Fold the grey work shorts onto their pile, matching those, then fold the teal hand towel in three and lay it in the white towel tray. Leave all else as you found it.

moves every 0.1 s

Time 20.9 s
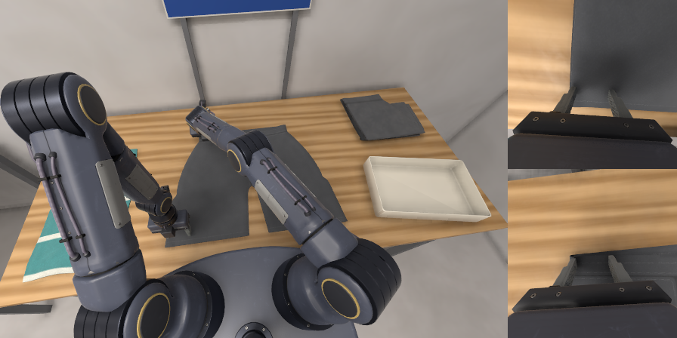C558 R450693417495590544599500512060e497611333 L435694307502599490599500513060e430557313 E492558

hold
hold
R502502498499500500492 L501501500500500500492
R503502499 L502501500
R504503499500500500490 L504501500500500500490
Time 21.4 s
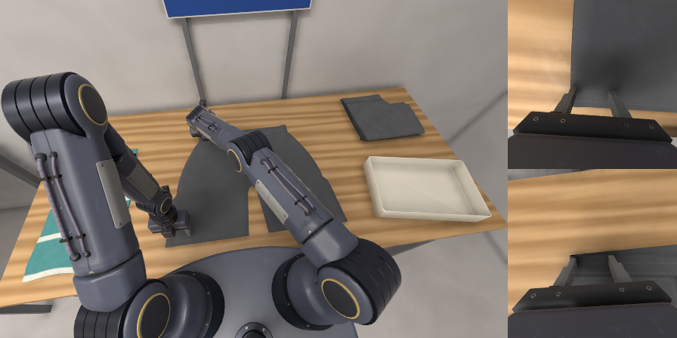C558 R450693417495590544599500512060e497611333 L436694307502599490599500513053e431557313 E492558

R505503499 L504501499500500500494
R506503499 L504501499500500500490
R506503499 L504502499
R506502499499500500490 L504501499500500500495
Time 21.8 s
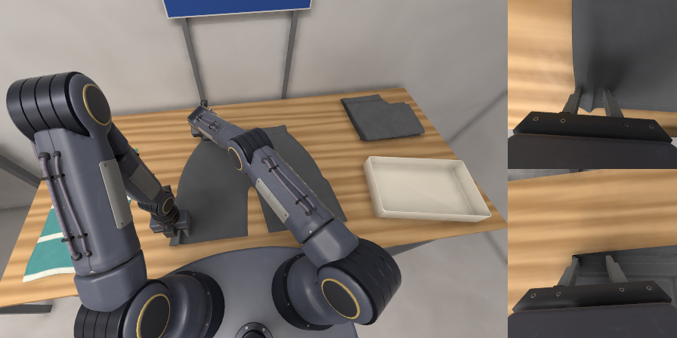C558 R451693417495590544599500512050e498609333 L437694307502600490599500513040e432557313 E492558

R506503499499500500490 L504501500
R505503499500500500490 L504501499500500500493
R505503499500500499490 L505501499
R505503499500500499490 L504501499499500500494
